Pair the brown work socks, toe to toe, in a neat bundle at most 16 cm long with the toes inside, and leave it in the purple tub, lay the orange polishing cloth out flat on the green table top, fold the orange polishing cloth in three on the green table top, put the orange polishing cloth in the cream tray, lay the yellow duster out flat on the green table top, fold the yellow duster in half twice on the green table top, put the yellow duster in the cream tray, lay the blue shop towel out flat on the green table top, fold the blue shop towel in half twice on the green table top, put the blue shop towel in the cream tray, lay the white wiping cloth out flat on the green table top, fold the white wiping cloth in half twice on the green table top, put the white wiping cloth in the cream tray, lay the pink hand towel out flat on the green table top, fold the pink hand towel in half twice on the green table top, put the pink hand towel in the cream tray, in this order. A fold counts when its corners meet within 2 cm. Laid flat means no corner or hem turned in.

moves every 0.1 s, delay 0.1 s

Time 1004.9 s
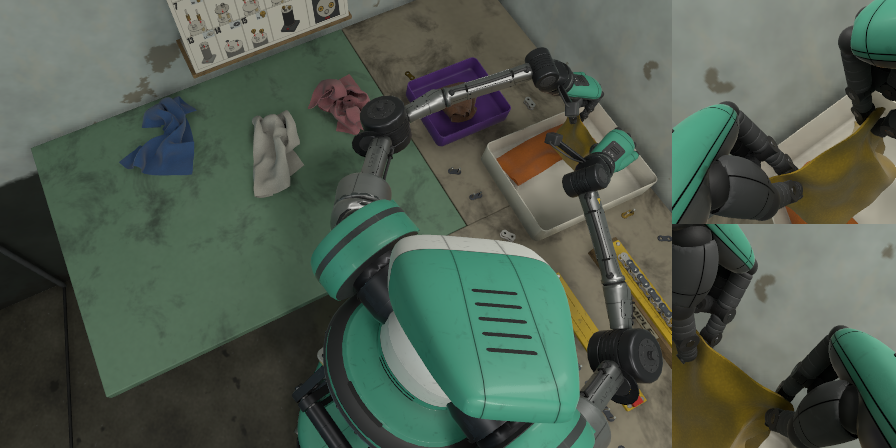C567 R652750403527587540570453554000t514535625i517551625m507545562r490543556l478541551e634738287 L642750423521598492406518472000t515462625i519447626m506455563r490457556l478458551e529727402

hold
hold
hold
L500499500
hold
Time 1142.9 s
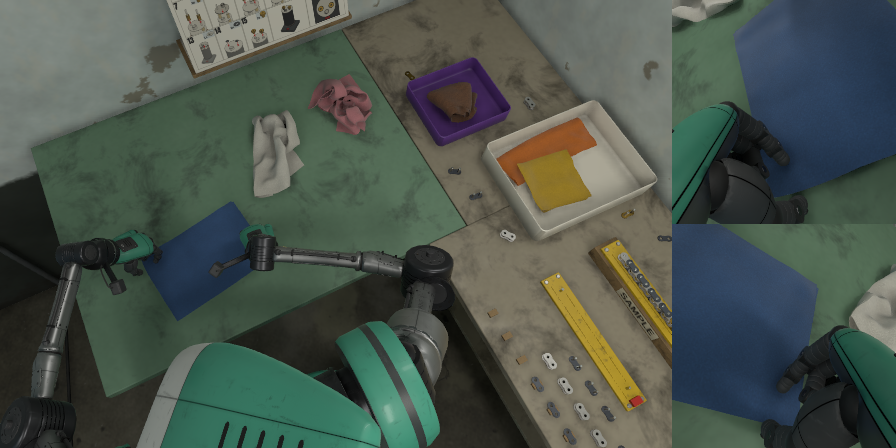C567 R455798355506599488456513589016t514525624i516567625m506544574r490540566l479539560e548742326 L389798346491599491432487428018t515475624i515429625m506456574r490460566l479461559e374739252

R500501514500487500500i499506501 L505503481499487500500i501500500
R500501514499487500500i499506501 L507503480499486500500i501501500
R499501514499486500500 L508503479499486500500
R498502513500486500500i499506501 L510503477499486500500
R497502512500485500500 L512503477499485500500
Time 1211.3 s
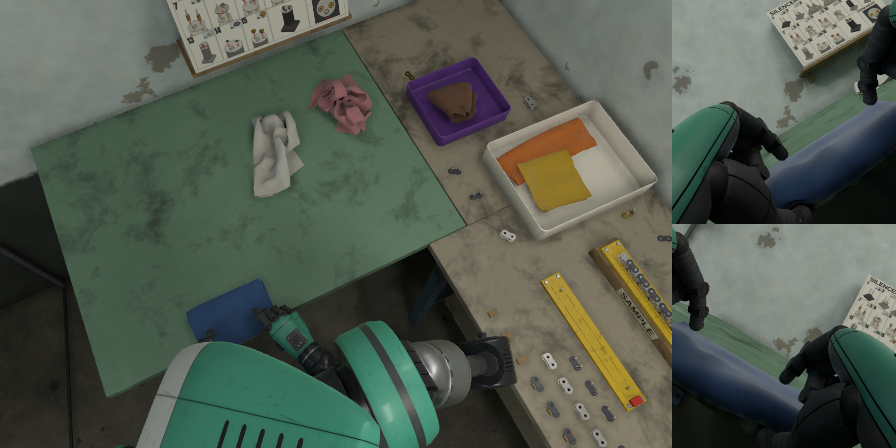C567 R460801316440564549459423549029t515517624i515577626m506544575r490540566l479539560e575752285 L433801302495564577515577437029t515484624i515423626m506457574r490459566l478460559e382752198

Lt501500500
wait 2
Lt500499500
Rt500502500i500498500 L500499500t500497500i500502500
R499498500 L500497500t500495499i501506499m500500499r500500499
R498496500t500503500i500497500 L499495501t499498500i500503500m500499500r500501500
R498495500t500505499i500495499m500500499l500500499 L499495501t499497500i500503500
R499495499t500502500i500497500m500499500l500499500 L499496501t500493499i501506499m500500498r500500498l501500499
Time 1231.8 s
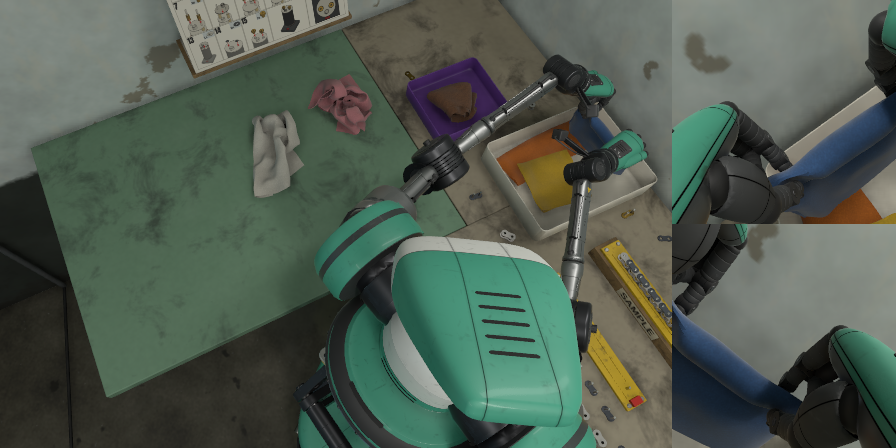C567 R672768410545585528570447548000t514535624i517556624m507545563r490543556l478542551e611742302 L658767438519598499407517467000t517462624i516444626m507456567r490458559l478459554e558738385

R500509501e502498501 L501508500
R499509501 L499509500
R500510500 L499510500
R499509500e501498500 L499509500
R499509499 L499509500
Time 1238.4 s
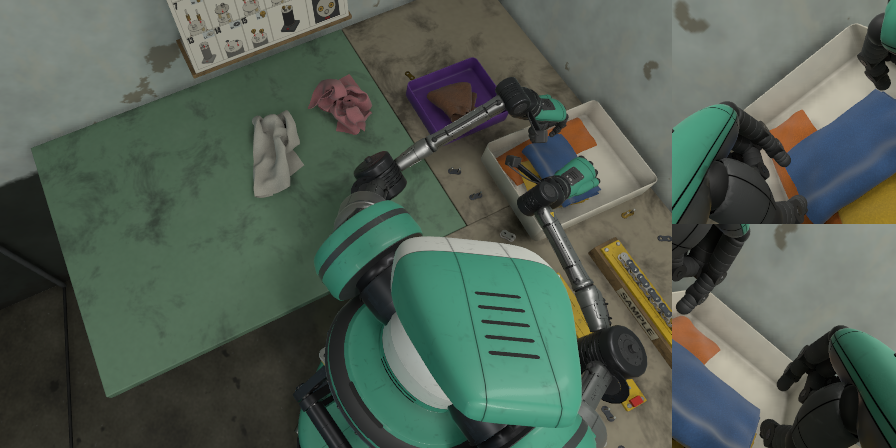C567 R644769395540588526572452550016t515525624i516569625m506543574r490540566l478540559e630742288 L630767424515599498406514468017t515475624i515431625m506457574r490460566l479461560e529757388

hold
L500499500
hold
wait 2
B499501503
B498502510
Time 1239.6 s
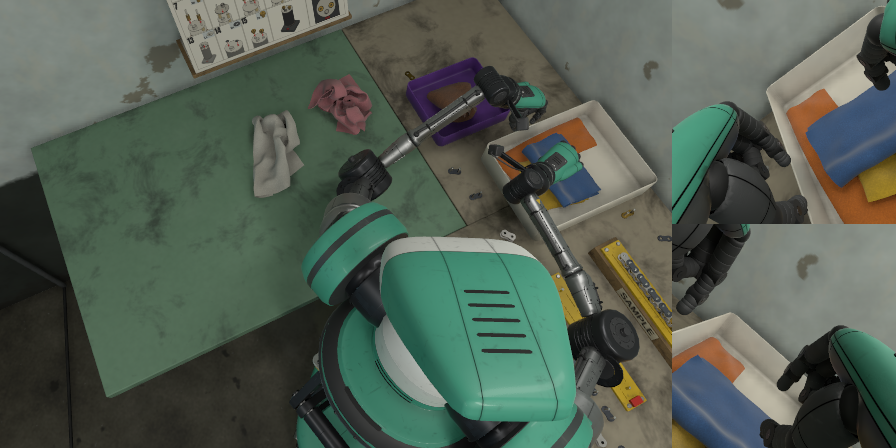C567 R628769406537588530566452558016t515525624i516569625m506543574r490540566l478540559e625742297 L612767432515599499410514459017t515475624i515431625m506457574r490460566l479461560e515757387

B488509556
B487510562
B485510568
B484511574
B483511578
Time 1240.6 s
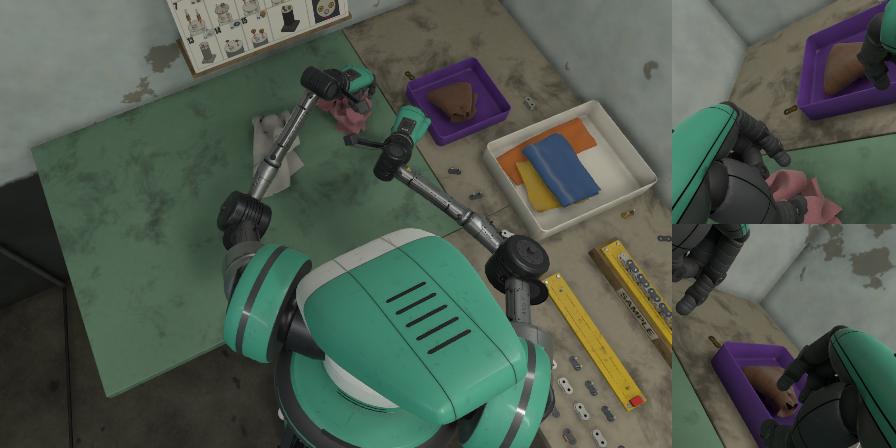C567 R534769429517587545529451583016t515525624i516569625m506543574r490540566l478540559e586742333 L507767444514599507443514419017t515475624i515431625m506457574r490460566l479461560e446757356

B480513591
B481513590
B481513589
L500499499 B481513587
B481512585
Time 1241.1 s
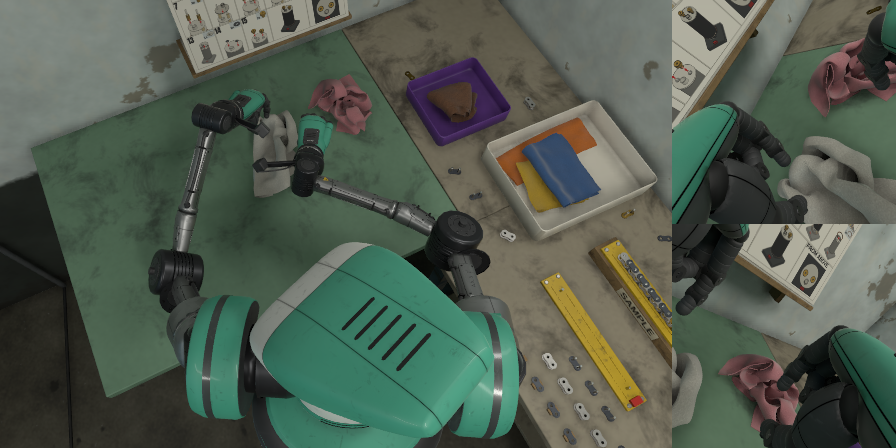C567 R477769420503587548502452587016t515525624i516569625m506543574r490540566l478540559e556742344 L446767425511599511471514405017t515475624i515431625m506457574r490460566l479461560e415757323

B482512581
B484511577
B485511572
R501500501 B486510567
B487509561
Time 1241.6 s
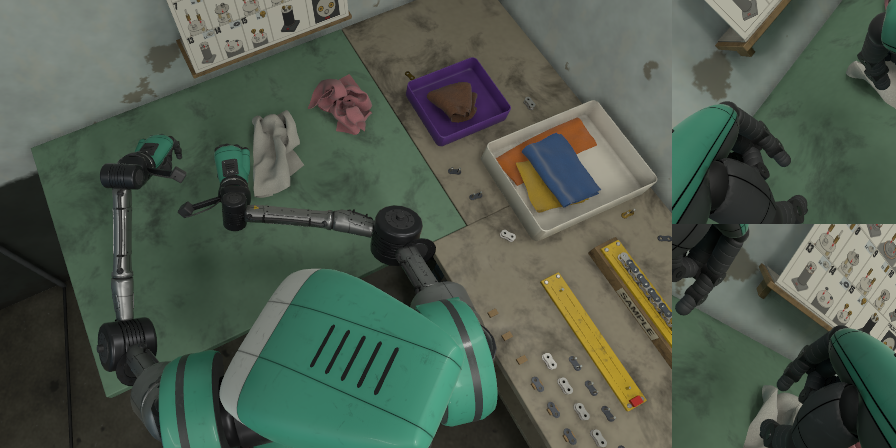C567 R433769398490587547479451585016t515525624i516569625m506543574r490540566l478540559e529742346 L401767395508599514496514401017t515475624i515431625m506457574r490460566l479461560e398757288

B488508554
B490507547
B492507540
B493505533
B495504525
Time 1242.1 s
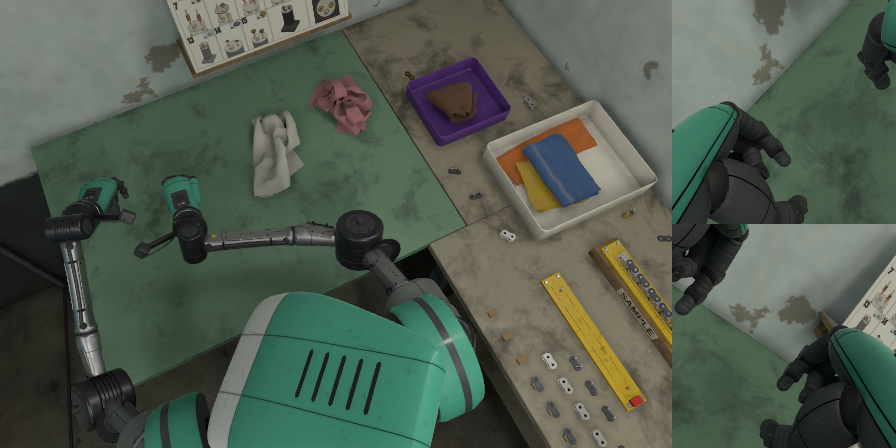C567 R409769379482587545466451580016t515525624i516569625m506543574r490540566l478540559e512742343 L379767371505599515512514402017t515475624i515431625m506457574r490460566l479461560e393757265

B497502517
hold
hold
hold
hold
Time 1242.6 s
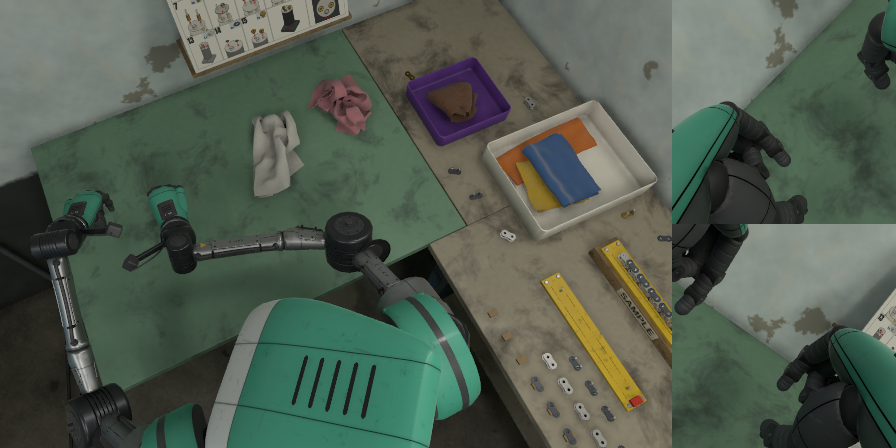C567 R406769375481587545463451579016t515525624i516569625m506543574r490540566l478540559e510742342 L376767366505599515515514402017t515475624i515431625m506457574r490460566l479461560e392757261

hold
R515500509499498499500 L514500505501501500500
R530501519498496499500 L529502512502502501500
R541502526498495499500 L538503516502503501500
R541502525497495499500e545500517 L538503515502503501500
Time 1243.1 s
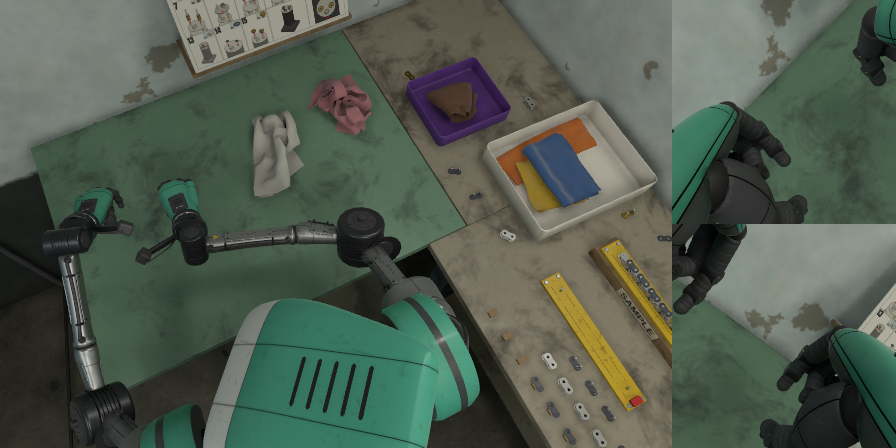C567 R415769381480588542459453578016t515525624i516569625m506543574r490540566l478540559e520743347 L384767370504599517513516402017t515475624i515431625m506457574r490460566l479461560e395759263

R539502524497495498500 L537504514503503501500
R538501523498495498500 L536505514503503501500
R538502523498495499500e544496508 L536504514503503501500
R539502523497495499500 L537503515503503501500
R540502524497495499500 L538503515
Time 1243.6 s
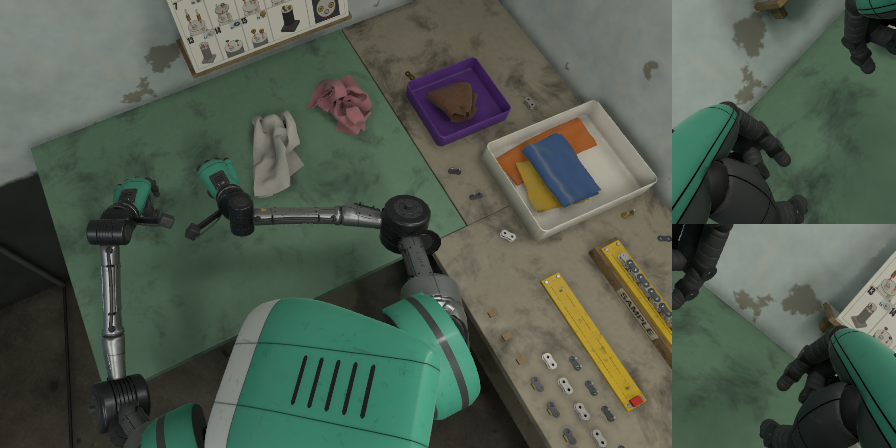C567 R434770393479590537451457576016t515525624i516569625m506543574r490540566l478540559e542741353 L403769378503598521507521402017t515475624i515431625m506457574r490460566l479461560e401762268

R539503524497495498500 L537502515502502501500
R538503524497495498500e538490501 L537502514503503501500
R538502524498495499500 L537503514503503501500
R539501523498495499500 L537504514503503501500
R539501523497495499500 L538502515503503501500
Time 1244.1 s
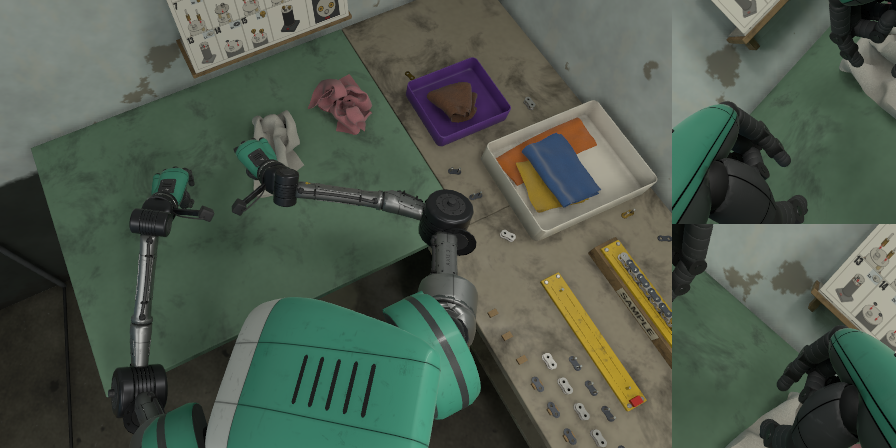C567 R454772405478592531444462573016t515525624i516569625m506543574r490540566l478540559e562737353 L421771386503597525503525403017t515475624i515431625m506457574r490460566l479461560e409765274

R539501524497495498500 L538503514503503501500
R539502525498495498500e527485495 L537503514503503501500e511497512
R538502525498495499500 L536503514503502501500e503491512
R538503525497495499500 L536502514503502501500e498486514
R539503524497495499500 L536503515502503501500e499484516
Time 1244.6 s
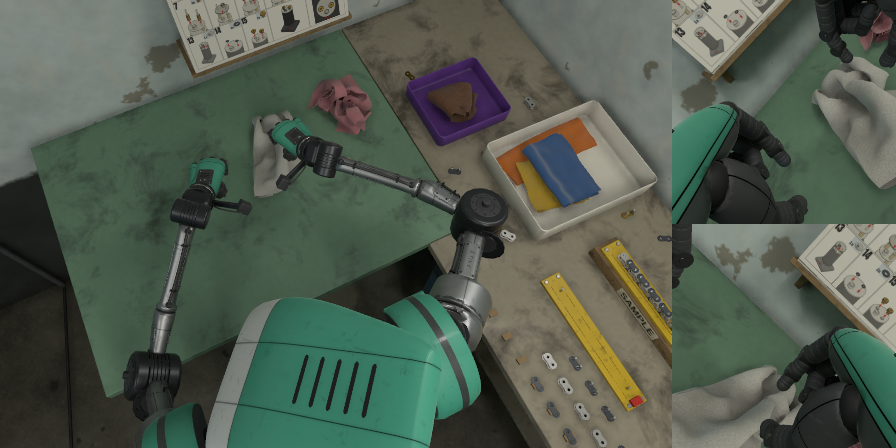C567 R473773417478594525436467569016t515525624i516569625m506543574r490540566l478540559e575731350 L440773394502596529498529404017t515475624i515431625m506457574r490460566l479461560e413762280

R536501522498495499500 L534503515502503501500e504488515
R524500514 L522502509
L509501503
hold
hold
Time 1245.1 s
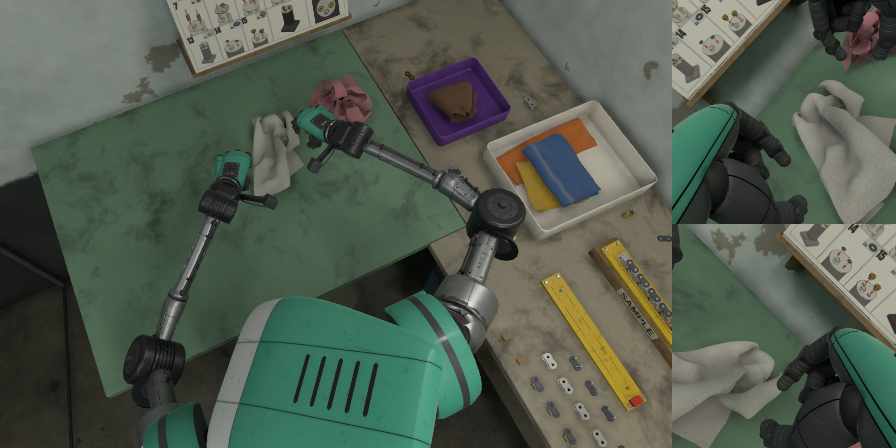C567 R483773423478595522433468567016t515525624i516569625m506543574r490540566l478540559e579728348 L449774398502595530495531405017t515475624i515431625m506457574r490460566l479461560e414759285

hold
hold
hold
R500501500
hold
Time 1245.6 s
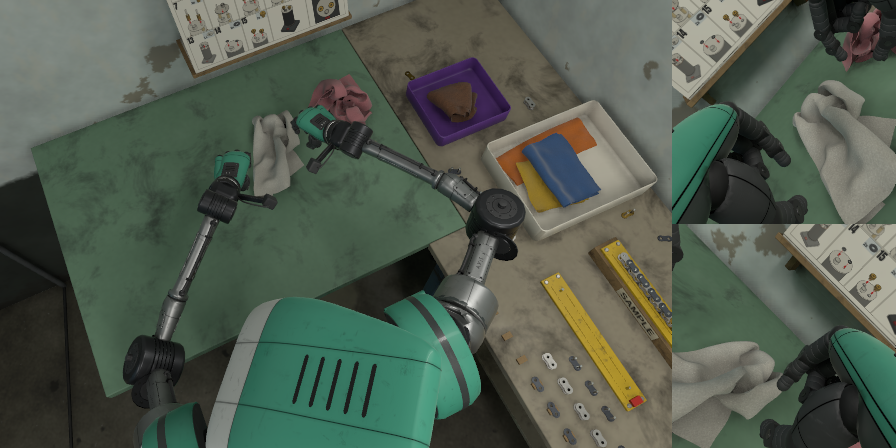C567 R483774423478595522433468567016t515525624i516569625m506543574r490540566l478540559e579728349 L449774398502595531495531405017t515475624i515431625m506457574r490460566l479461560e414759285

hold
hold
R500506486503500503500t500499500 L503508493506500500500t500501500
R498513473506500506500i500501500 L506517486511500499500
R497518467508500508500 L507522482513500499500
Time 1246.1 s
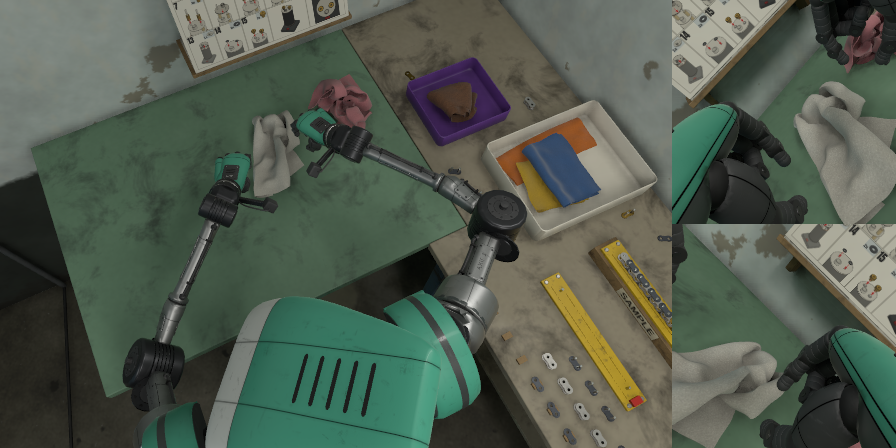C567 R482776419474593526434464566017t515524624i516569625m506543574r490540566l478540559e583730346 L450777396502593537495537407017t515476624i515431625m506457574r490460566l479461560e414763280

R496516470509500508500t500499500i499501500 L506519485514500499500i500499500
R495517474508500508500 L505518488514500499500
R495517478508500508500 L504517491513500499500t500501500
R494517481507499507500 L503514494510500499500
R493516484506500505500i500501500 L502513496507500500500
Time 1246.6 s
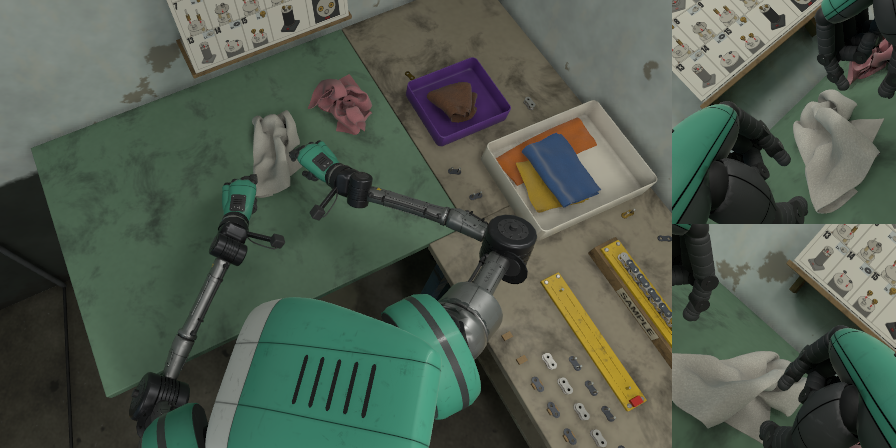C567 R480784406462584538440446560018t515523624i515570625m506543574r490540566l478540559e588741338 L453785391503582556496557418018t515476624i515430625m506457574r490460566l479461560e416774267

R493515487505500505500 L502511497505500500500
R492514488504500505500t500499500 L503511498505500500500i500499500
R493514489504500504500 L503510499505500499500
R492513490505500504500 L503509499505500499500t501501500
R492513491505500504500 L502507499505500500500
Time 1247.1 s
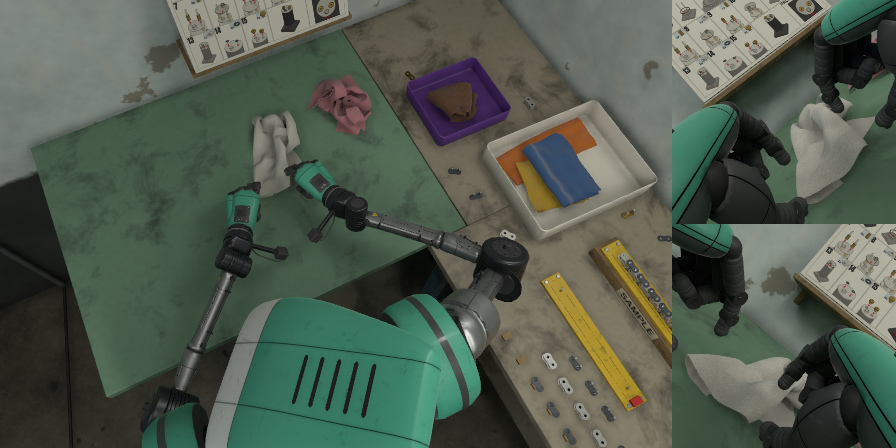C567 R476791401456578544445437555019t515523624i515571626m506543574r490540566l478540559e586754331 L454790390504577564496564423019t515477624i516429625m506457574r490460566l479461560e421778262

R493512493504500504500 L502506499505500500500t500501500
R496508496503500503500 L501503500
hold
R500500500 L500500500
hold
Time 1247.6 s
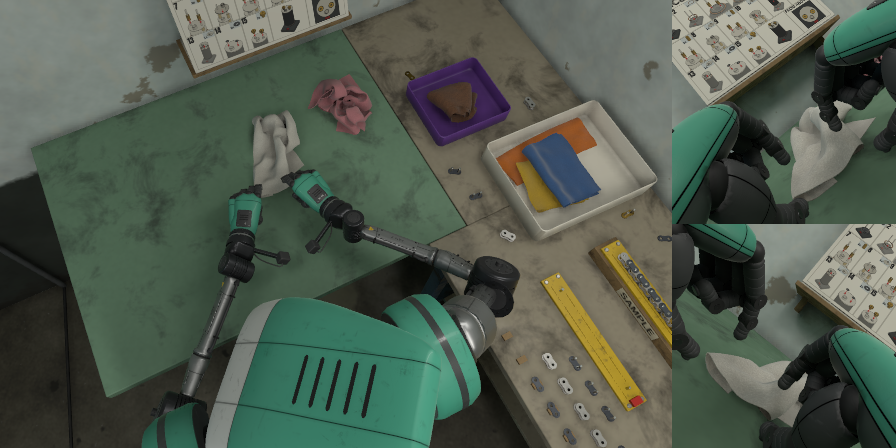C567 R474794399453574548447433552019t515523624i515571626m506543574r490540566l478540559e584761326 L455792390504574567496567426020t515478624i516429625m506457574r490460566l479461560e424779260

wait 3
R500499500
L499500499
hold
hold
L500499500
hold
R501496507500501500500 L504498504499502500500t500499500
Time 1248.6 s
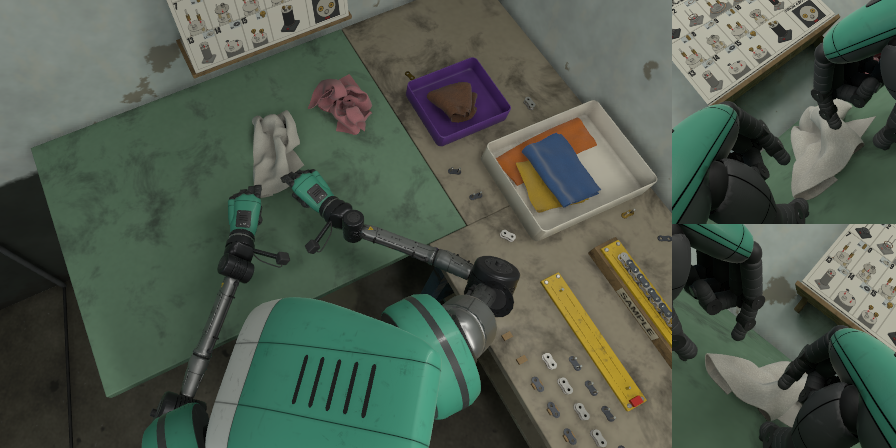C567 R474794399453574548447433552019t515523624i515571626m506543574r490540566l478540559e584761326 L454792390504574567496567426020t515478624i516429625m506457574r490460566l479461560e423779260

R504489520499502499500 L509496511496506501500
R507485530498502498500t500501500i500499500e499479522 L512495517494509501500t500498500i500502500
R507487533498502498500 L512496519492510501500t500494499i500506499m500500499r500500499l500500498
R505491529498503498500t500503500i500497500 L511497517492510501500t500499500i500501500m500500501r499500500l501500500
R502493524498503498500t500501500i500499500 L509496515492510502500t500495499i500505499m500500499r500500499l500500499
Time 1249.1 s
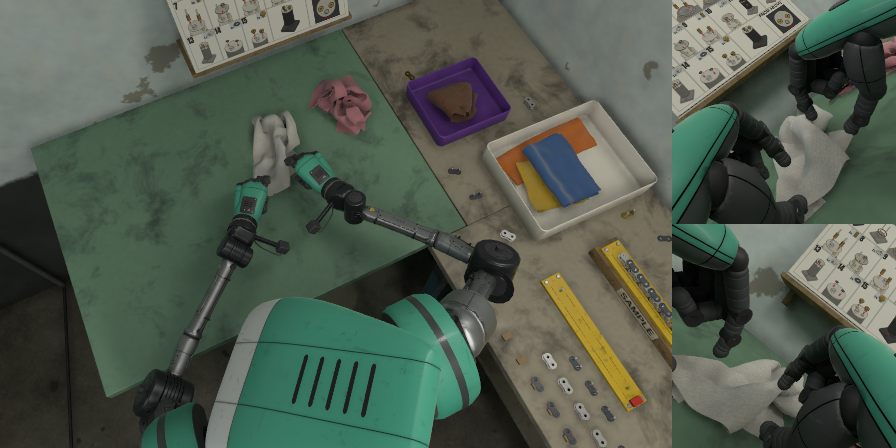C567 R476789412456577547448436556018t515524624i515570626m506543574r490540566l478540559e583754334 L460790397511581558485559421014t515474624i516432625m506457574r490460566l479461559e415770273

R500495521 L507498513494508501500t500502501i499498501m500500501r500500501l500500501
R498500518 L507500512
R496505516 L507503511
R496507514 L507504510
R497507512 L505504509
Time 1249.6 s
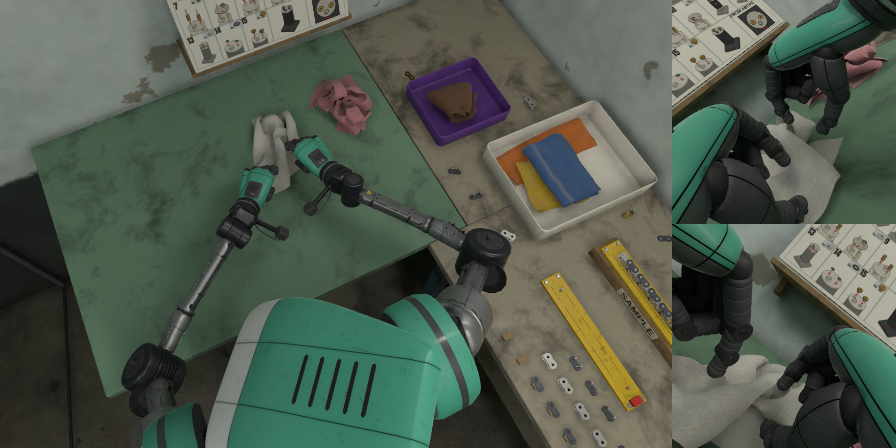C567 R475790421458578547448437557017t515524624i515569626m506543574r490540566l478540559e577753339 L463791403514584553479555419017t515475625i515430626m506457574r490460566l478461560e415762282

R497508508 L503505507
R498508504 L502505504
R499507501 L501505501
R501506500 L500506500
R500505500 L500505500
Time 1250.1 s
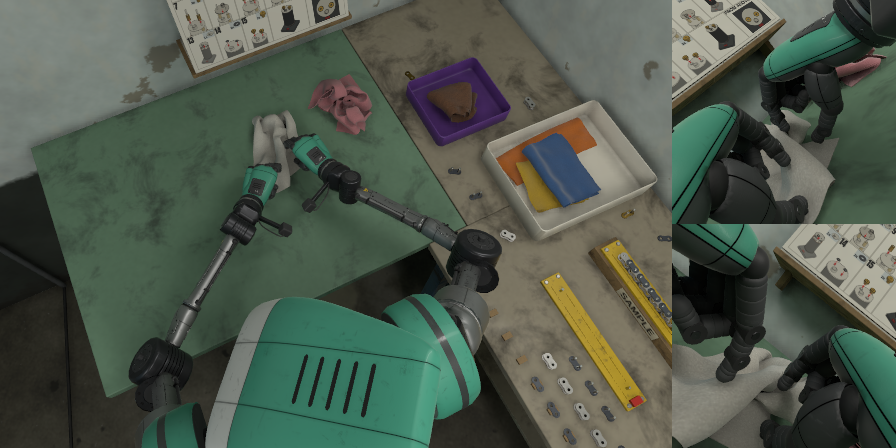C567 R474794423458578547448437557017t515524624i515569626m506543574r490540566l478540559e574755338 L464794405514584553479555419017t515476625i515430626m506457574r490460566l478461560e417763283

R500504500 L500505500
R500504500 L500505499
R500504500 L500504499
R500503499 L500503500
hold
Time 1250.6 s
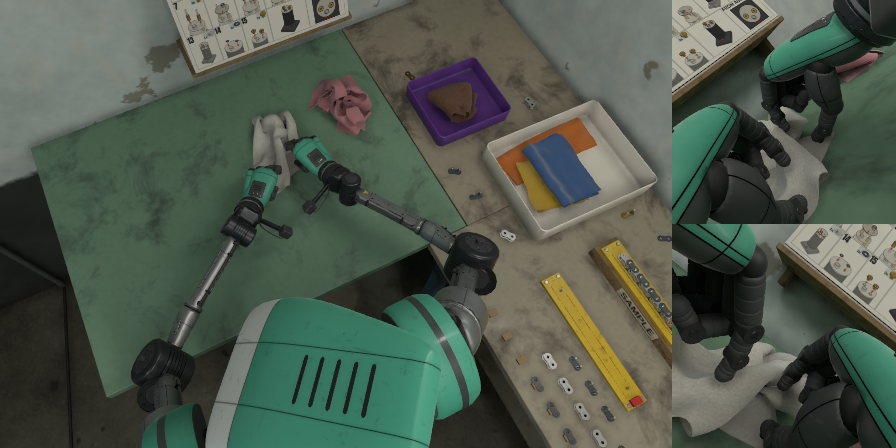C567 R474796423458578547448437557017t515525624i515569626m506543574r490540566l478540559e574757338 L464796405514584553479555419016t515474624i515430626m506457574r490460566l478461560e418763283

R500501500 L500502500t500502500
hold
Lt500503500
hold
Rt500498501 Lt500504500
Lt500504501
Lt500505501
Rt500497500
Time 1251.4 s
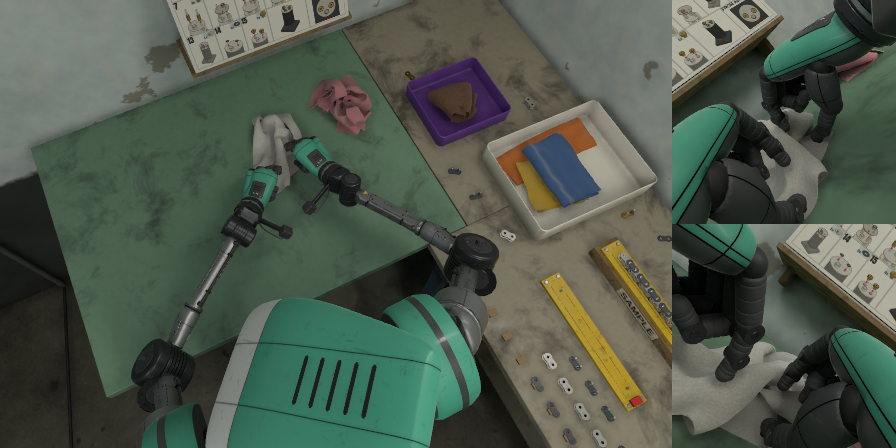C567 R474796423458578547448437557016t515526625i515569626m506543574r490540566l478540559e574757337 L464796405514584553479555419016t515474624i515430626m506457574r490460566l478461560e418763283

R501501500
R505501497499500500500 L500501497
R509500494499500499500t500496501 L500501495499499500500t500506501
R511500492499500499500 L500501494499498500500
R511500491499499499500 L499501493t501506501
R511501492t500496500 L499502493500498501500e498504494
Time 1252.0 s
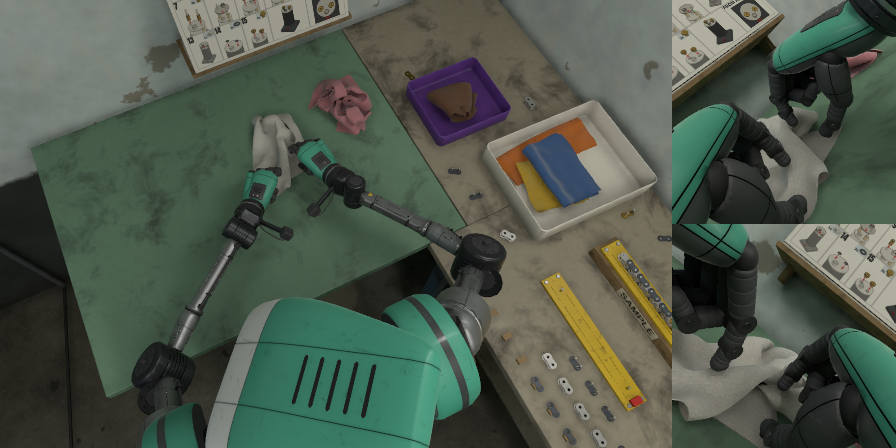C567 R478796420459579546447438558016t515525625i515569626m506543574r490540566l478540559e578755336 L464796403514584553480554418017t515475624i515430626m506457574r490460566l478461560e418765281

R510501492499499499500 L499502493
R509501492 L500502492499498500500
R509501492499500499500e511492498 L500502491499498500500t500506501
R508501491499500499500t499496501 L500502491
R508501491499500499500t499495501 L500502491499498500500
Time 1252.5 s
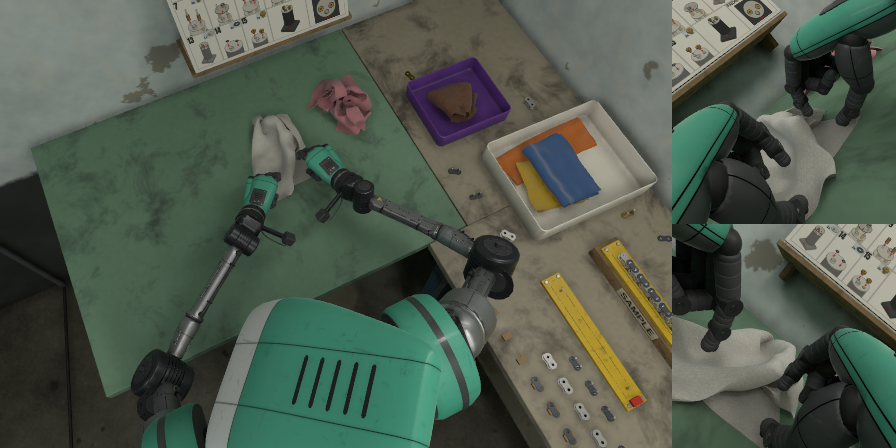C567 R483796416460580545446440559017t515525624i515569626m506543574r490540566l478540559e584752335 L464796399512584553482554418017t516475624i515430626m506457574r490460566l478461560e417767278

R507501490 L499503492
R507501489499499499500 L499503491499498500500t499506501
R506501489 L499503490
R506501489499498499500 L499503490499498501500
R505501489t500495501 L499503490
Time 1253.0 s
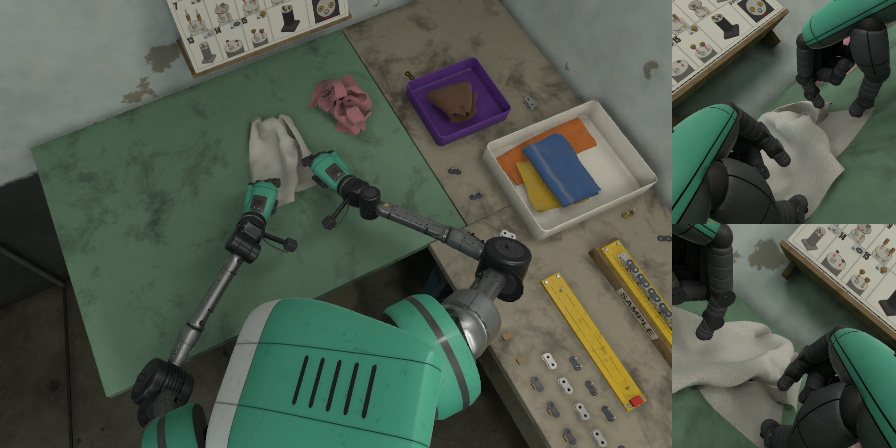C567 R487796411460581543444441559016t515525624i515569626m506543574r490540566l478540559e589750332 L464796395510585552484553417016t515475624i515430626m506457574r490460566l478461560e417770274

R505501489499498499500 L499502489499498500500
R505501489 L499502488
R506502488498499499500t500495500 L499503488499499500500t499508501
R505502488498499499500 L499503489499498501500
R505502489499498499500t500494500 L500503488t500508501
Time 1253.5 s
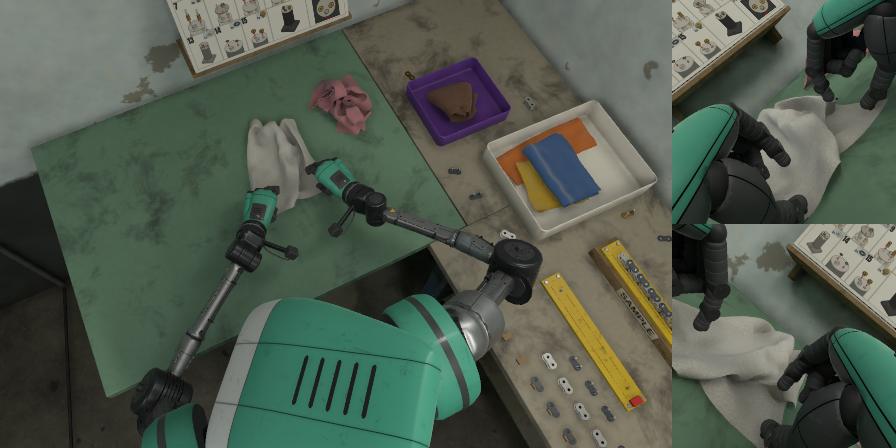C567 R490796405460582541442443558017t515525624i515569626m506543574r490540566l478540559e593747330 L464796389509585552486552416016t515475624i515430626m506457574r490460566l478461560e416772269

R505501488 L500503487499498500500
R506501488499498499500 L499503487
R506501488 L499502486498499500500
R506501488499498499500 L499502486498499501500
R505501488 L499503486499498501500t500508501
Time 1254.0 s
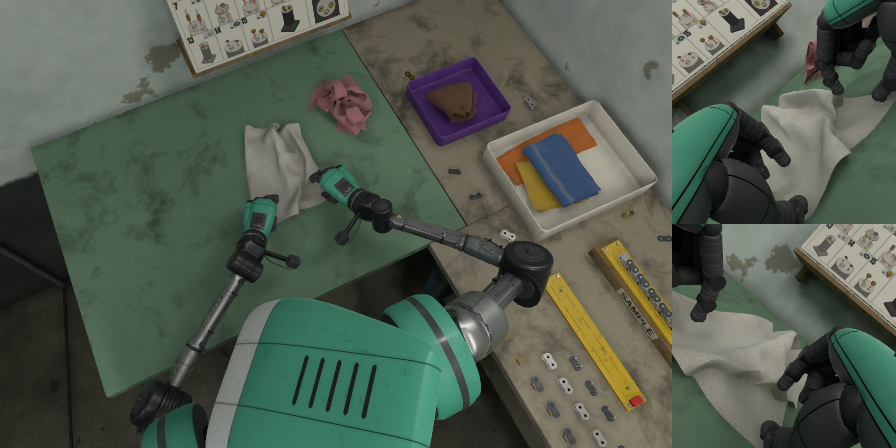C567 R493796399460583539439445557018t515524624i515569626m506543574r490540566l478540559e597744328 L464796383508586550488551415017t515476625i515430626m506457574r490460566l478461560e416774264

R504501489499499500500t501495502 L499503488
R503501494499499500500t501496502 L500503492499499500500
R501502498
hold
R499502500
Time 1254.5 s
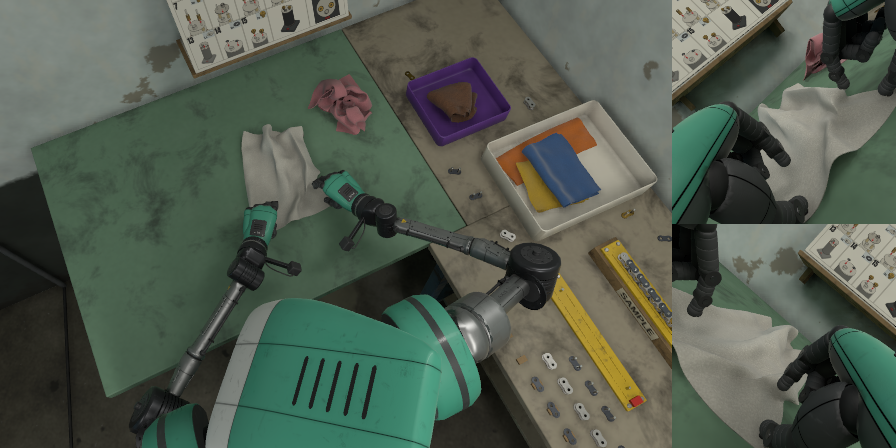C567 R494796396460584537438446557017t515525625i515569626m506543574r490540566l478540559e599742327 L464796380507586550489551414017t515476625i515430626m506457574r490460566l478461560e416776261

Rt500495500 Lt500508500
hold
R499502496 L499503495
R499502489500499500500 L498503488
R499502484 L498503483499499500500t500507501i500501499
R499501483499498499500 L498502482
R498501483499498499500 L497502482
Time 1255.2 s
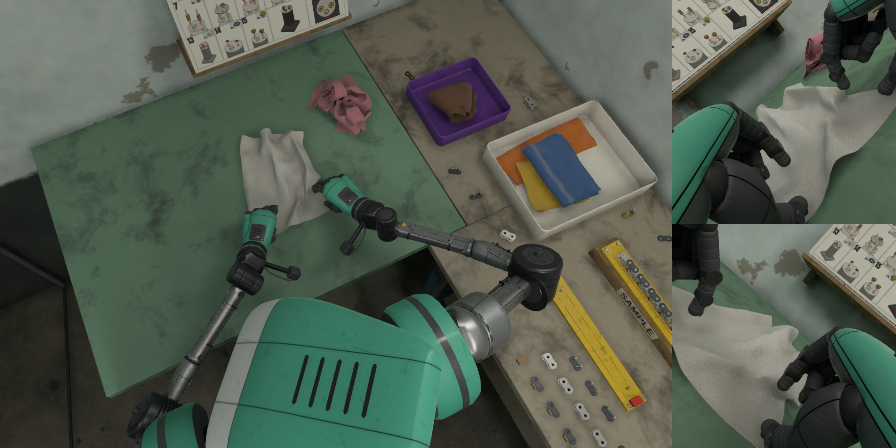C567 R494796392460584537438446556016t515525624i515569626m506543574r490540566l478540559e600741325 L464796375507586550490550414017t515476624i515431625m506457574r490460566l478461560e414777257

R498501483t501494501 L497502483499499501500
R498502483500498500500 L497503483t500506501
R498501482499498500500 L498503482
R498501482499498500500 L498503482499499500500
R498502483499498499500t502495501 L498503482t500506501
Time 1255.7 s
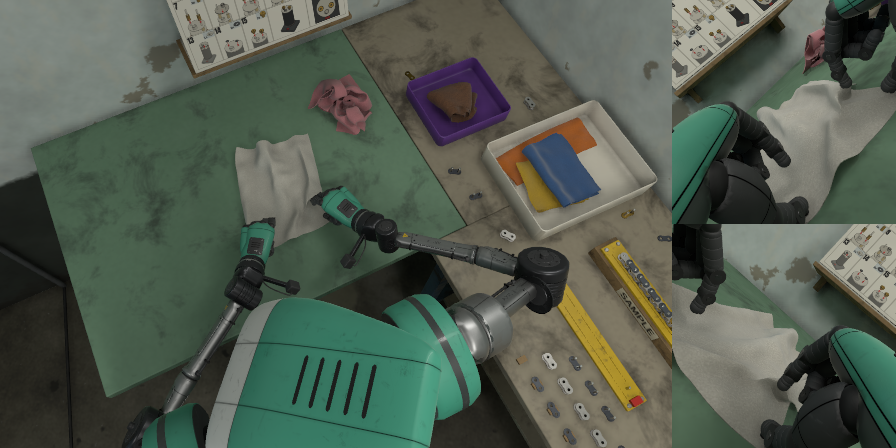C567 R493796383460585535435447555017t515524624i515569626m506543574r490540566l478540559e602740323 L463796367506587549490550414017t515476624i515431625m506457574r490460566l478461560e413778249

R498502483 L497503483
R498502483499498500500e503495499 L497503483
R498502482499498500500 L498503482499499500500
R498502483500498499500 L498502482t499507501e495499485
R498502482500498499500 L498502482
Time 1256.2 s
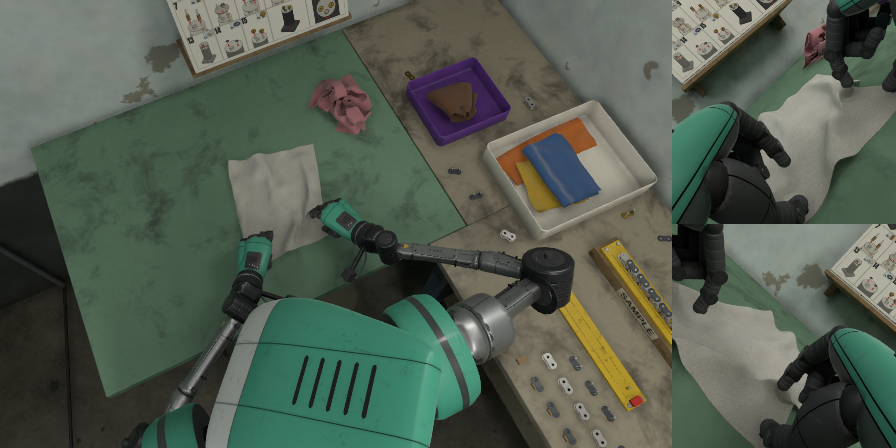C567 R492796374460585532433448553016t515525625i515569626m506543574r490540566l478540559e604737323 L462796358505587549492549413016t516475624i515431625m506457574r490460566l478461560e411778242

R498501483 L497503482
R497501483499499500500t501494500 L497503482499499500500
R497501483499499499500 L497503482
R497502482499499499500 L497503483499499501500
R498502482499499499500t500495501 L497503483
